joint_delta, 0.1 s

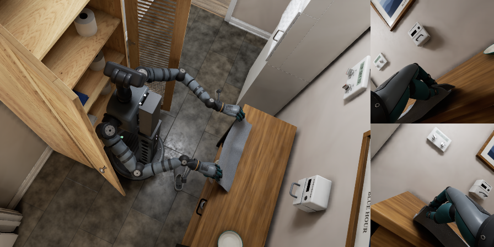R joints -62 43 -118 74 9 -33 -78, -582 -304 897, -73 -9 -68, -67 -8 73, 3, tips 15 36 126, 21 54 127, 4 53 127, -13 47 122, -28 49 109. L joints -56 22 -131 76 7 -38 -56, -583 124 898, -71 -7 -70, 69 7 -72, 3, tips 15 -34 126, 22 -51 126, 4 -54 127, -12 -52 121, -28 -50 109. Torso joints 603. Camera -346 549 2402, 4 -39 -92, -91 -39 13

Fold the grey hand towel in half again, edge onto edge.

R476522473547377465618497t501521493i499487495m500492496r500499500l500500500 L469519506548440438531497t501485496i499508498m500505498r500501500l501500500
